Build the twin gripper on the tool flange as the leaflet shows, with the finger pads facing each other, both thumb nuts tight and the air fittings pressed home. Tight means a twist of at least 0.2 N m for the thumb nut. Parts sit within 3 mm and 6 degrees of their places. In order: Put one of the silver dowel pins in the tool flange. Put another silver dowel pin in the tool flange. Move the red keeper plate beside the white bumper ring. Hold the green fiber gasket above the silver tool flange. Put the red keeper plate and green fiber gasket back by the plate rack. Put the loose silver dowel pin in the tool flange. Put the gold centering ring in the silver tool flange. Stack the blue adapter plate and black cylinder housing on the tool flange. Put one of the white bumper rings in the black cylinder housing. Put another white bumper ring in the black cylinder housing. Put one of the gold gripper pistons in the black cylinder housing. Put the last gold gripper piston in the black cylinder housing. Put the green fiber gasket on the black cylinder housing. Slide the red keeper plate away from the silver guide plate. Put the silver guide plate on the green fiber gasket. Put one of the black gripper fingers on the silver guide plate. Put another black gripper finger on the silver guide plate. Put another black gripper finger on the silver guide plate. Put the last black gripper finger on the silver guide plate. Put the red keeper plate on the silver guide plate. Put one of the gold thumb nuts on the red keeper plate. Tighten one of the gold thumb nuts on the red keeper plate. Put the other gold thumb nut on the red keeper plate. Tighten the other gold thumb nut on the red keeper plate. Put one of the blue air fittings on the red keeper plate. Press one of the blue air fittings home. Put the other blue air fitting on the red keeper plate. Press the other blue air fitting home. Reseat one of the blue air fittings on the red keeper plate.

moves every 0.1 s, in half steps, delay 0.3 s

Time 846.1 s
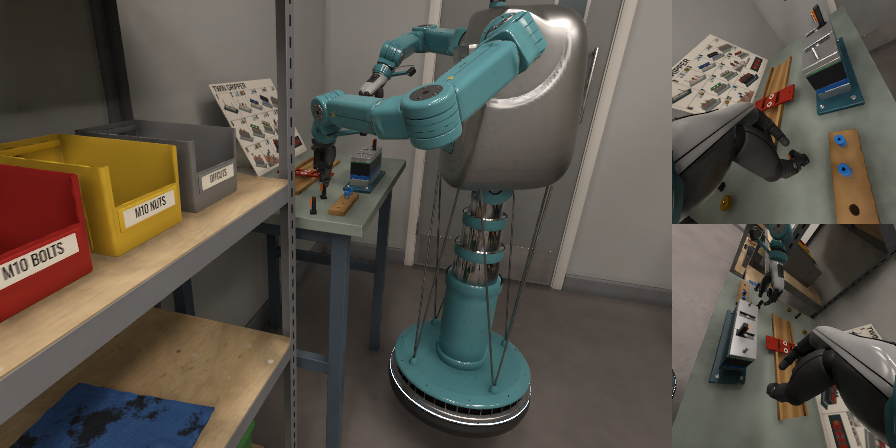C522 R531544599500600499425500434014t515526624i515568625m506543574e583482678 L497574520501600501529500404015t515474624i515432625m507456574e545521440

hold
hold
Lt500493500i500504500
hold
Li500504500
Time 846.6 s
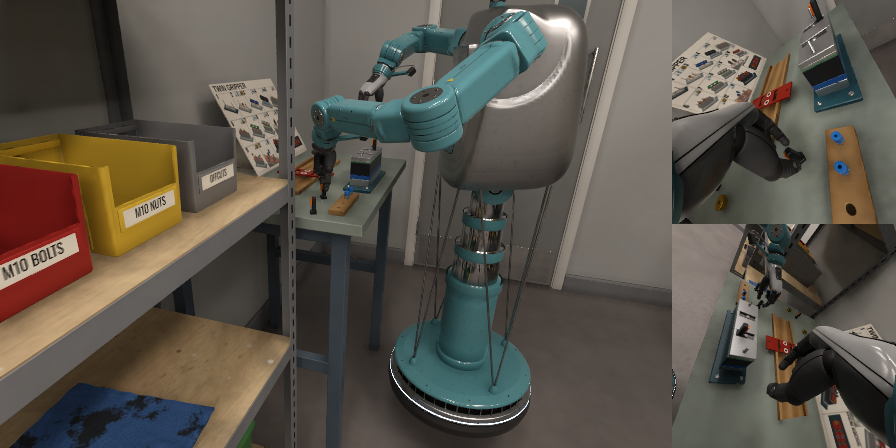C522 R531544599500600499425500434014t515526624i515568625m506543574e583482678 L497577520501600501529500404015t515474625i515432625m507456574e546522441

Lt500495500i500504500
Lt500495500i500504500
Lt500495500i500504500
Lt500495500i500505500
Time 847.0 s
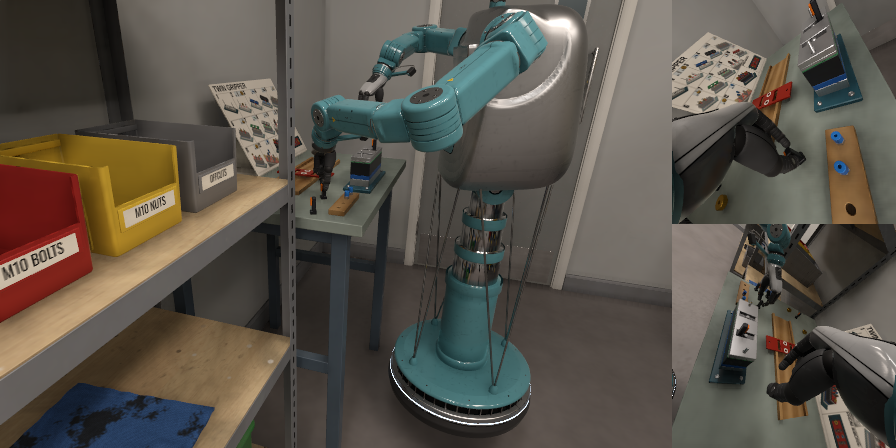C522 R531544599500600499425500434014t515526624i515568625m506543574e583482678 L497577520501600501529500404006t515468625i515436625m507456574e546522441

Lt500499500i500501500
Lt501495498i501504498m500500499
Lt501491496i501508497m500500497
Lt501490496
